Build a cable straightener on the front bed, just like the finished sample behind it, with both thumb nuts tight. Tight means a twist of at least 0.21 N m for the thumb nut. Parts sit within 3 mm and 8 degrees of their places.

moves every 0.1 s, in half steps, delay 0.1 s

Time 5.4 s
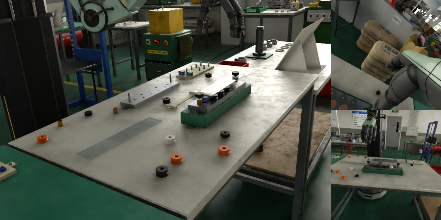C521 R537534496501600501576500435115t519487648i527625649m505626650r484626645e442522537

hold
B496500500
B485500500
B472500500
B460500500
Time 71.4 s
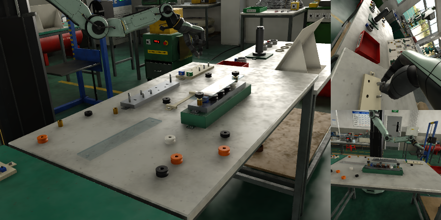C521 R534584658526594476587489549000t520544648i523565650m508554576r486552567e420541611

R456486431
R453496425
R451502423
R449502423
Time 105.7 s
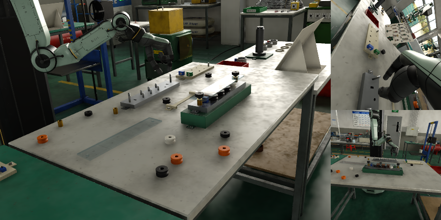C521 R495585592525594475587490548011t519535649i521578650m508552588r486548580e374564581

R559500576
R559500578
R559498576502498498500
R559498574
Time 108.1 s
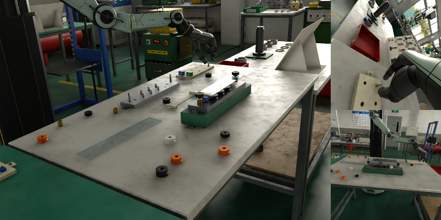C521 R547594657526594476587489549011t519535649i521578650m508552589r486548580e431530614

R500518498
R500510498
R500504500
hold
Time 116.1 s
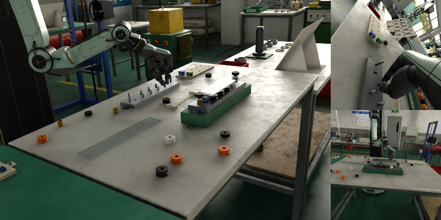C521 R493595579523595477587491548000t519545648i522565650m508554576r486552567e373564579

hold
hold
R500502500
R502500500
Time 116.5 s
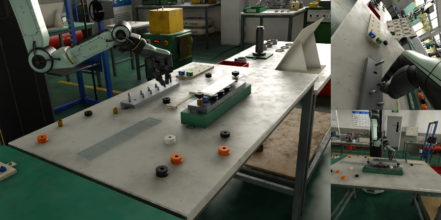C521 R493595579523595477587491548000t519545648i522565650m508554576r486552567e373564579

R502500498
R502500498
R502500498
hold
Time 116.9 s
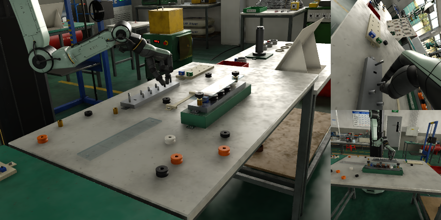C521 R493595579523595477587491548000t519545648i522565650m508554576r486552567e373564579

R502500498
hold
hold
hold
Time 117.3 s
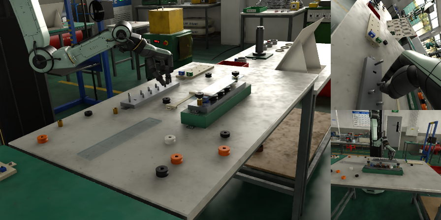C521 R494595579523595477587491548000t519545648i522565650m508554576r486552567e373564579

hold
R500500502
hold
R498502500
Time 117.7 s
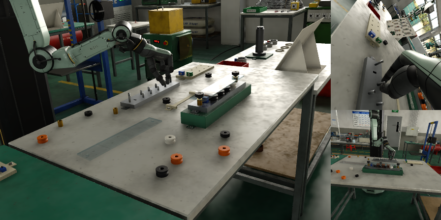C521 R494595579523595477587491548000t519545648i522565650m508554576r486552567e373564579

R498502500
hold
hold
R500502500
hold
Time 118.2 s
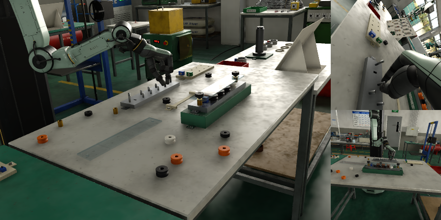C521 R493595579523595477587491548000t519545648i522565650m508554576r486552567e373564579

R500502498
hold
hold
hold
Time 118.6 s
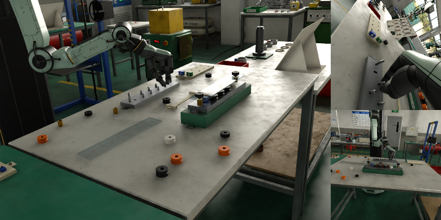C521 R493595579523595477587491548000t519545648i522565650m508554576r486552567e373564579

R500502500
hold
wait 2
R500502500
hold
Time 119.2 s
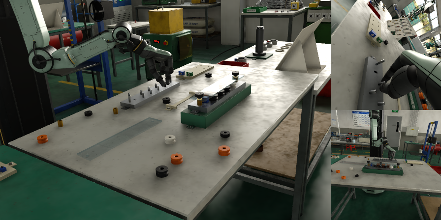C521 R494596579523595477587491548000t519545648i522565650m508554576r486552567e373564579

R500504500
R500506500
R498506500
R498504500
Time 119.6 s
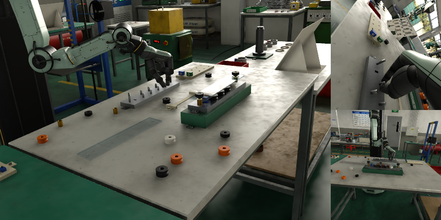C521 R494597579523595477587491548000t519545648i522565650m508554576r486552567e373564579

hold
hold
Rt502507498i501493498
R500502498t501500500i500499500
R500500498t500499500i500501500
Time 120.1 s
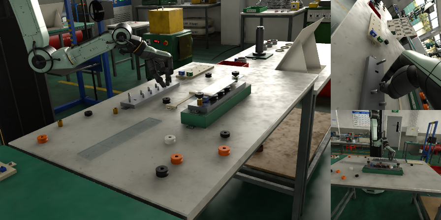C521 R493597579523595477587491548000t518545648i522565650m508554576r486552567e373564579

hold
R500500500t500499500i500500499
R500498500t500498500i500500499
R500496500t500494500i499505499m500500501r500500501
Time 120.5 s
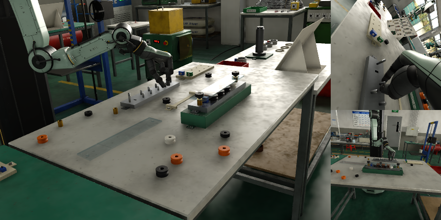C521 R493597579523595477587491548000t518544648i522567650m508554576r486552567e373564579

R500490500t501490500i499511500m500500502r500498505
R500480500m500499508r500499506
R502472502t501496500m500499506r500499506
R507462511m500497506r500499506
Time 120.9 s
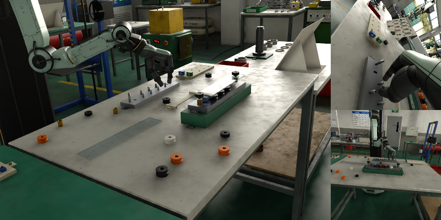C521 R493594579523595477587491548011t519535648i521576650m508553579r486551571e373564579

R513458525500498500500m500498505r500499505
R523468542498494498500r500498505
R532478555493488495500
R536490564491482491500m499501502
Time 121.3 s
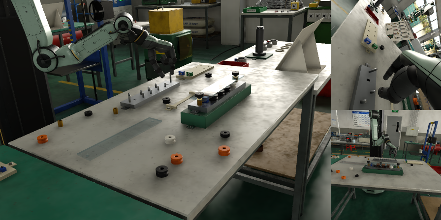C521 R496586584524594477586491550011t519534648i521579650m509550587r486549578e378563580

R538500570491480489500
R538502572493478489500
R538502572493476489500m500501502
R538500572491478489500
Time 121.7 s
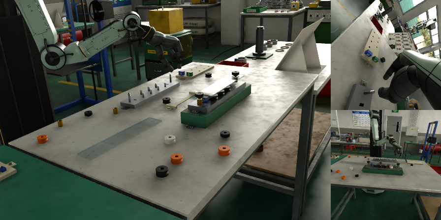C521 R505585599534590474577489563011t519534648i521579650m508551588r486548580e384562582

R536500570491478489500m500501501
R536508566493480489500
R535516556495486491500
R527526541498492496500
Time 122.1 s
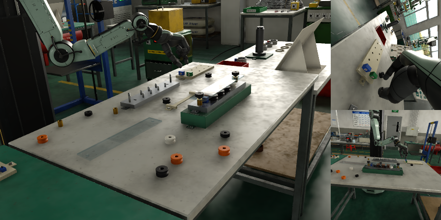C521 R514586615545585474565489575012t519534648i521579650m508552590r486548580e391561586

R519532526
R509530511
R502518502
R500508498
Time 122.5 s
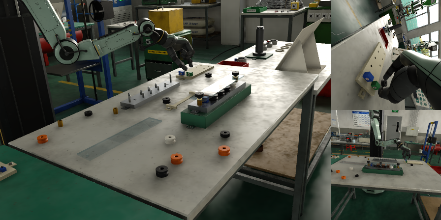C521 R519592622547584474562489578012t519534648i521579650m508552590r486548580e394559588

hold
hold
hold
R500510500
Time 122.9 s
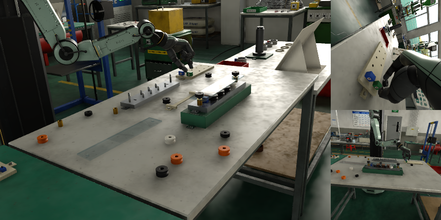C521 R519593622548584475562488578012t519534648i521579650m508552590r486548580e394559588

R498518500
R498520500
R500518500
R500514500
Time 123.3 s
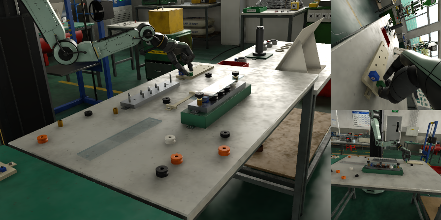C521 R519597622548584474562488578012t519534648i521579650m508552590r486548580e393560588

hold
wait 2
Rt500502500i500497500
Rt500504500i500495500
hold
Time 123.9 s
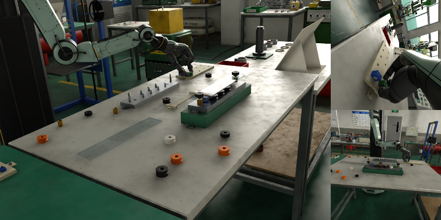C521 R519598622548584475562488578010t519535648i521577650m508552590r486548580e393560588

Rt500503500i500495500
Rt500503500i500495500
Ri501495500
Rt500503500i501495500
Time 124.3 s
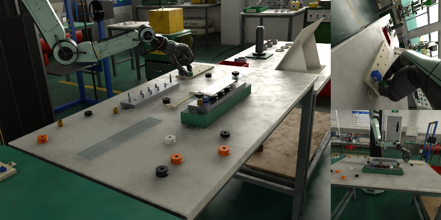C521 R519598622548584475562488578003t519539648i521571650m508552590r486548580e393560588

Rt500499500i500499499
Rt501507498i501492497m500500498r500500499
Rt501515495i502485494m500500496r500500496
Rt502520493i503482493
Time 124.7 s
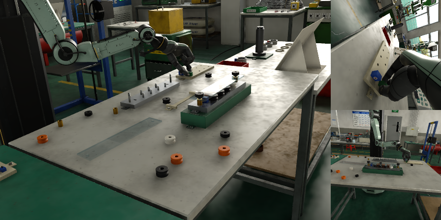C521 R519598622548584475562488578002t520540648i522569650m508552589r486548579e393560588

Rt502519494m500500496r500500496
Rm500500496r500500497
Ri503482493m500500496r500500497
Rm500500496r500501497
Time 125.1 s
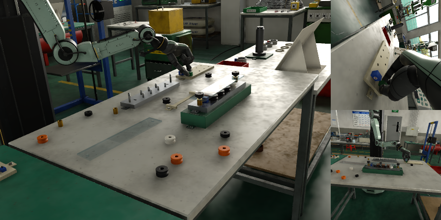C521 R519598622548584475562488578000t519541648i522568649m508553583r486548574e393560588

Rm500500496r500501497
hold
R500498500m500500497r500501497
R500494500m500501497r500501497
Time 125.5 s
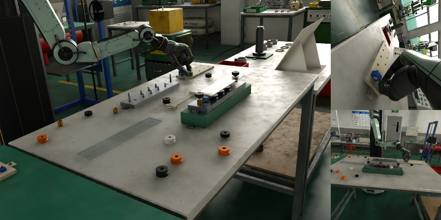C521 R519598622548584475562488578000t519541648i522568649m508553579r486549571e393560588

R500488500
R500486500m500501498r500502498
R500482500
R500474500
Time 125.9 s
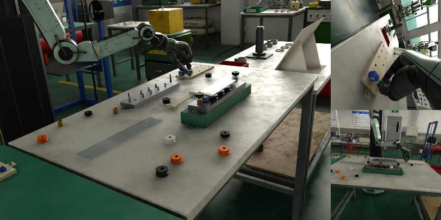C521 R519595622548584475562488578001t519541648i522568649m508554576r486551567e393560588

R500472498
R500476498
R500484500
R500494500
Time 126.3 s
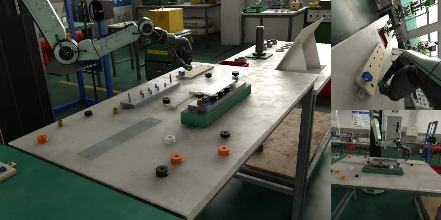C521 R519590621548584475562488578001t519541648i522568649m508554576r486552567e394559588

hold
hold
R493490491
R484480480
R474470469
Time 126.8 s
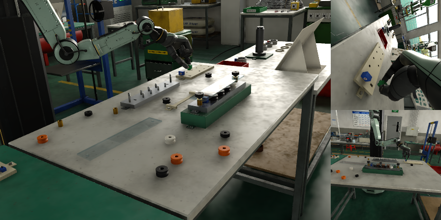C521 R518589621548584474562489578001t519541648i522568649m508554576r486552567e394559588

R465468462
R459476454
R454490447
R451494443498502502500
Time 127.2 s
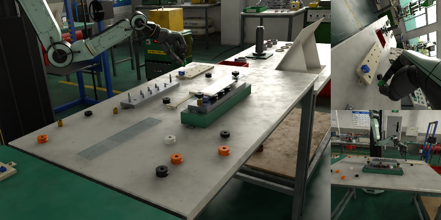C521 R511583612548584475562488578001t519541648i522568649m508554576r486552567e387562585

R449496441
R451498441498502502500
R453502443
R464512452498502502500
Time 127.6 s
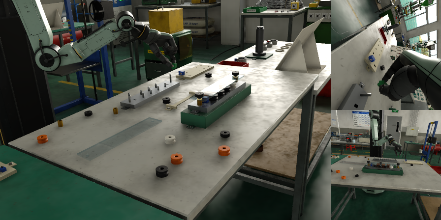C521 R500581600547584474563489577001t519541648i522568649m508554576r486552567e376564581

R476522463
R485530474
R492534483
R497530490
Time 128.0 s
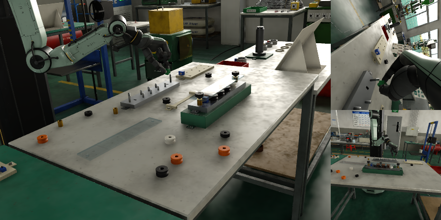C521 R494586591546585473563490577001t519541648i522568649m508554576r486552567e369565580

R498526496
R498520500t503518494i503483494
R498516502
hold
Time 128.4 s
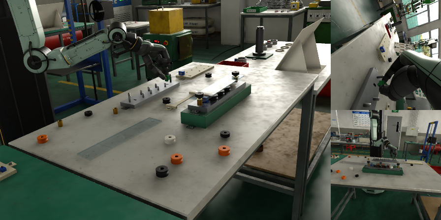C521 R493592590546585473563490577001t519541648i522568650m508554576r486552567e367565580

hold
hold
R500502500
R500506500
R500506502
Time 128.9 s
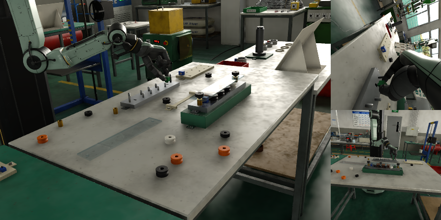C521 R493593590546585473563490577001t520541648i522568650m508554576r486552567e367565580

R500506502
R500506500
hold
R500504498
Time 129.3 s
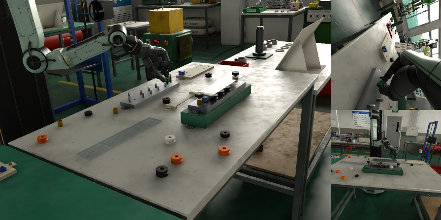C521 R493594590546585473563490577001t520541648i522568650m508554576r486552567e366565580

hold
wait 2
R500502500
hold
hold
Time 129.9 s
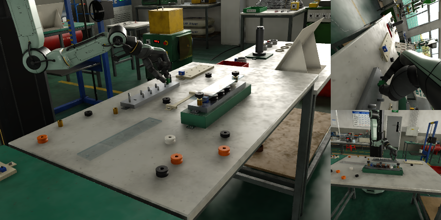C521 R493595590546585473563490577001t520541648i522568650m508554576r486552567e366565580

hold
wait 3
R500502502
hold
R502502500t504518494
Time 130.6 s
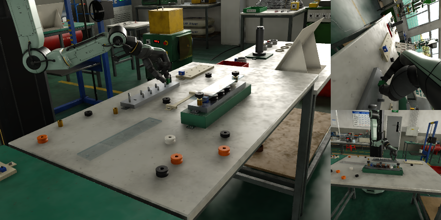C521 R493595590546585473563490577001t520541648i522568650m508554576r486552567e366565580

R500502500
hold
hold
hold
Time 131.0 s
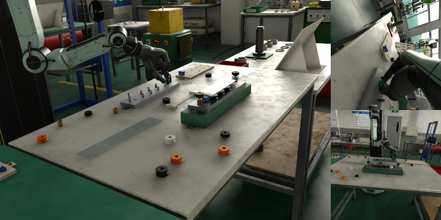C521 R493595590546585473563490577001t520541648i522568650m508554576r486552567e366565580

R500502500
R500504500
R500506500
R498506500
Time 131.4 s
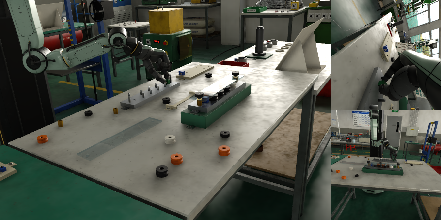C521 R493596590546585473563490577001t520541648i522568650m508554576r486552567e366565580

R498504500
R500504500
hold
hold
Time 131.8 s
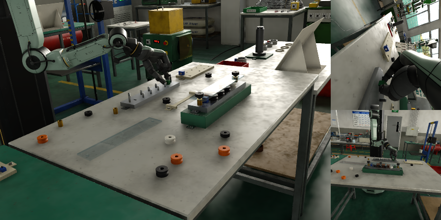C521 R493597590546584473563490577001t520541648i522568650m508554576r486552567e366565580

R498502500t503514496i502487496
R498500500t501505499i501496499
Rt500499500i500500499
R498498498i500500499
Rt500499500i500500499
Rt500499500i500499500
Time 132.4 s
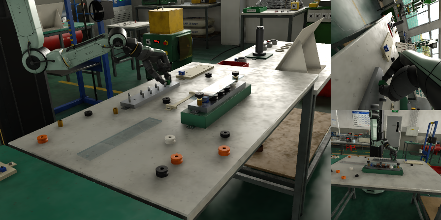C521 R493596590546585473563490577003t520540648i522571650m508554576r486552567e366565580

R496492502t500497500i500502500
R494486505
R491480507t501499500
R491478507i499503500m500500502r500499503
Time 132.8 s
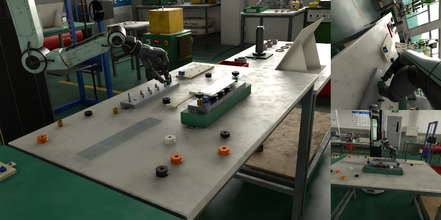C521 R492594591546585473563490577007t519537648i522573650m508554576r486552567e365565580

R494486505t500500501m500496505r500498506
Rm500500506r500499506
Rt500499500m500498506r500499507
Rt500499500m500501508r500499506
